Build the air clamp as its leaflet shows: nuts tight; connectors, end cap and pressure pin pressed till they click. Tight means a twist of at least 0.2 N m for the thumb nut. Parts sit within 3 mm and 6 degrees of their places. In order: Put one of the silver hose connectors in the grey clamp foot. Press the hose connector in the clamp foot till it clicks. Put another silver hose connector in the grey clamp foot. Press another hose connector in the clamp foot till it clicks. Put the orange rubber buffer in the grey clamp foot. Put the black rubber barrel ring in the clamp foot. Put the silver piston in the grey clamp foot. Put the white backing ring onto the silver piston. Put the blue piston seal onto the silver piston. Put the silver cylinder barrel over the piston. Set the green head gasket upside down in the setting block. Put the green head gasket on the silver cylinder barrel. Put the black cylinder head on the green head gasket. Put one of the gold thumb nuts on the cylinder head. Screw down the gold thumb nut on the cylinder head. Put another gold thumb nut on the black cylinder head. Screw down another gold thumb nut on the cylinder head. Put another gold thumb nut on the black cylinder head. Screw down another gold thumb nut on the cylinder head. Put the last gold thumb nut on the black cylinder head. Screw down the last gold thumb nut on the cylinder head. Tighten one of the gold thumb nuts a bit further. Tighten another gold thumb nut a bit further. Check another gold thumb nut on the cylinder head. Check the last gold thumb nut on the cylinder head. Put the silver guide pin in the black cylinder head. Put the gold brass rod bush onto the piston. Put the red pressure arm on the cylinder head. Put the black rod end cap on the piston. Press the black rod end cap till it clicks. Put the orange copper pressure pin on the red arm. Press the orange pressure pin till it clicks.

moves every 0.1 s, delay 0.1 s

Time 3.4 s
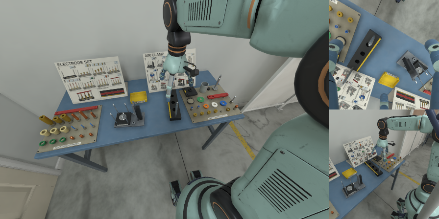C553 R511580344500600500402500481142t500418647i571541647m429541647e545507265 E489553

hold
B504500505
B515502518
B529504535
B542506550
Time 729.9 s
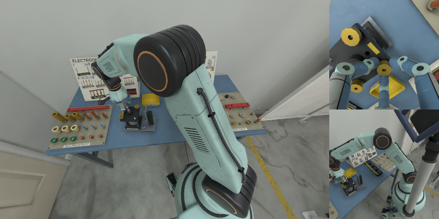C554 R440628346500600501468500595022t500482647i516509648m483510647e502529297 E476554

Rt500510494i486492491m514492492
R501501500499505500500t500516491i479488486m520488487
R501500500500518500500m520489488
R500500499500531500500t500515493
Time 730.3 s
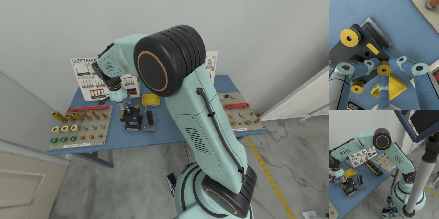C554 R440629346500600500475500597019t500483646i515508646m484509646e502529297 E476554

R500500499500543500500
R500499499500550500500m517488489
R500499499500552500500
R500500499500549500500
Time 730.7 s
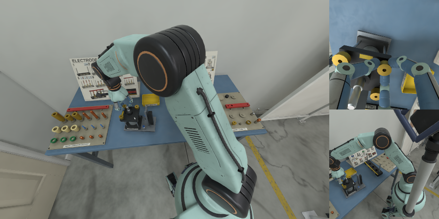C554 R440629346500600500540500592018t500483646i516508647m485510646e502529297 E476554

R500500499500539500500
R500499500500526500500
R500499500500513500500t500514493i478491487m516487489
R500500499
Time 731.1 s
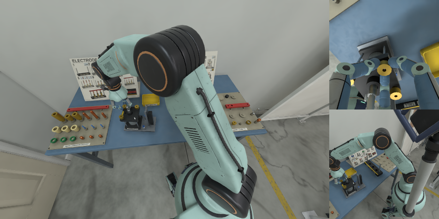C554 R440629346500600500580500560018t500483646i515508647m485510646e502529297 E476554

hold
hold
hold
Rt500513494i481491489m515488491
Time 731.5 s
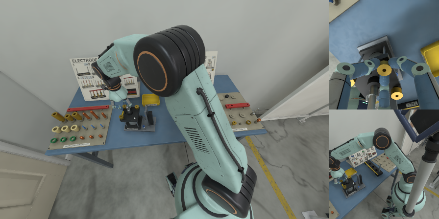C554 R440629346500600500580500559018t500483646i515508646m485509646e502529297 E476554

Rt500506498i491496496m507495497
R500499499t500499500i501500500m500501500
Rt500497500i502501500m498501500
Rt500496500i503502500m496502500
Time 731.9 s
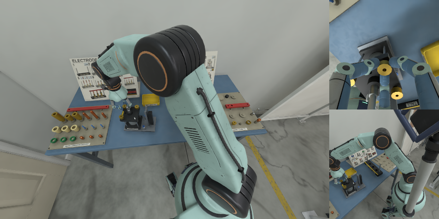C554 R440628346500600500580500559022t500482646i517509647m484511646e502529297 E476554

Rt500493500i505504499m494502500
Ri506504499
Ri503502500
R500500500500499500500
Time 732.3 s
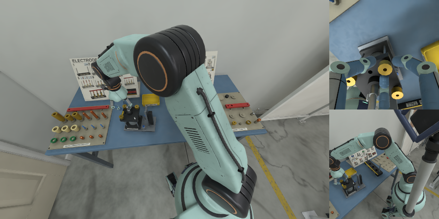C554 R440628346500600500580500560034t500475646i522513646m479513646e502529297 E476554

R500500500500483500500
R501500500500461500500
R501500500500449500500
R500500500500445500500
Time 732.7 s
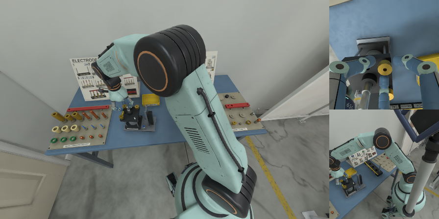C554 R441628346500600500543500590035t500474646i523513647m478513646e502529297 E476554

R500500501500444500500
R500500501500446500500
R500500501500462500500
R500500500500484500500
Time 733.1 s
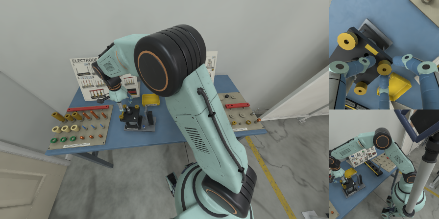C554 R440628346500600500475500597035t500474646i523513647m478513646e502529297 E476554

hold
hold
hold
hold
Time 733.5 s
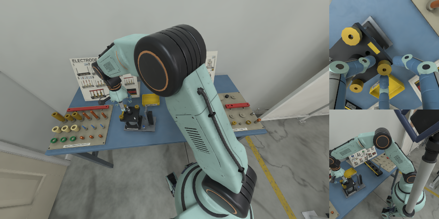C554 R440628346500600500468500595035t500474646i523513647m478513646e502529297 E476554

Rt500504500i495497500m504498500
hold
Rt500504500i495497500m504498500
Rt500504500i495497500m504498500
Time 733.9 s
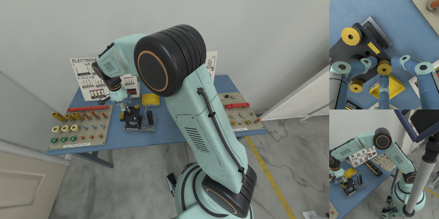C554 R440628346500600500468500595028t500478646i519511647m481511646e502529297 E476554

Rt500504500i495497500m504498500
Rt500504500i499500499m504498500
R500500500t500501500i498499499m501499500
Rt500506497i490494495m508495496
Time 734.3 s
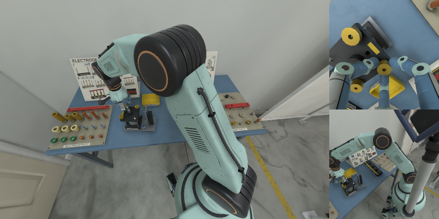C554 R440628346500600500468500595022t500481647i517510647m483510647e502529297 E476554

Rt500510495i483490492m514492492
Rt500510495m514492492
Ri485492492
hold
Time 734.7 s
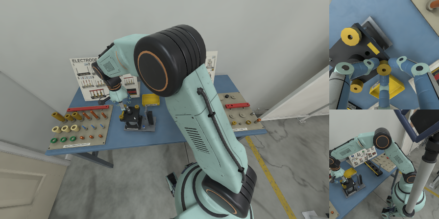C554 R440628346500600500468500595019t500482646i515508647m484509646e502529297 E476554

R500500500500502500500m513492493
R500500499500514500500
R500500499500528500500
R500499499500541500500
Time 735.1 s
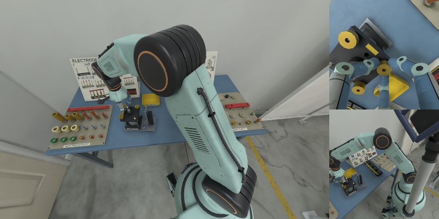C554 R440628346500600500482500598019t500482646i515508647m484510646e502529297 E476554

R500499499500549500500t500511495i483491491m515490492
R501499499500552500500t500513494i481490489m517489490
R501499499500550500500t500514493i479489487m519488488
R500500499500542500500
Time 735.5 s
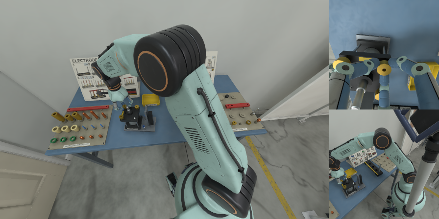C554 R440628346500600500552500585019t500483646i515508647m485510646e502529296 E476554

R500500499500530500500
R500499499500516500500i478491488
hold
Ri477493488m517486489
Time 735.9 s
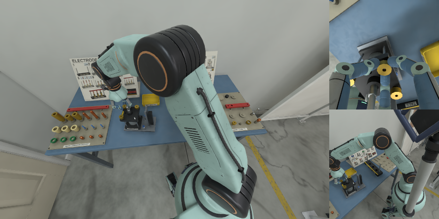C554 R440629346500600500580500560019t500483645i516506647m486511646e502529297 E476554

hold
Rt500510495i483494491m513489492
Rt500504499i494498498m505496498
R500500499t500499500i501500500m499501500
Rt500497500i502501500m497502500
Rt500495500i503502500m496502500
Rt500493500i505505499m494502500
Rt500495500i505506499m495501500
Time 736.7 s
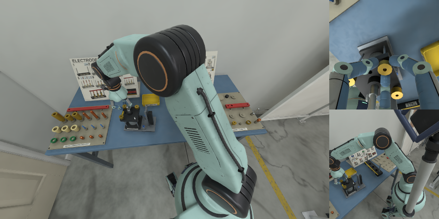C554 R440628346500600500580500560026t500479646i519508647m483513646e502529297 E476554

Ri502504499m497500500
R500500501500497500500i500502500
R500500501500477500500
R500500500500456500500t500500501
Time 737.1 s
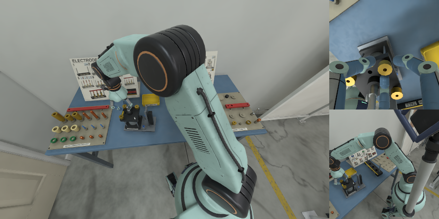C554 R440628346500600500579500561035t500475646i523513646m478513646e502529297 E476554

R500500499500447500500m499500500
R499500500500445500500
R499499500500445500500
R500499500499449499500
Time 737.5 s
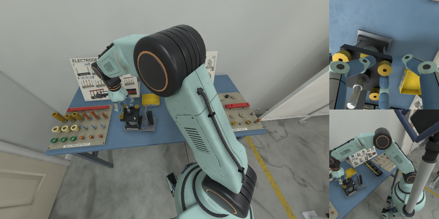C554 R440628346500600501517499599035t500475647i522513646m478513646e502529297 E476554

R500500500500468499500
R500500500500489500500
R500500500
hold
